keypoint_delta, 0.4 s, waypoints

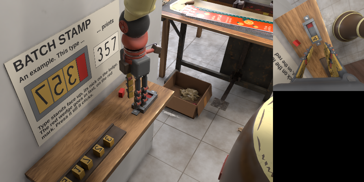R -4 597 631, 0 100 0, 58 0 -81, 44. Camera 1476, 0 67 74, 100 0 0

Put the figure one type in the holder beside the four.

R453501428547500510451500489
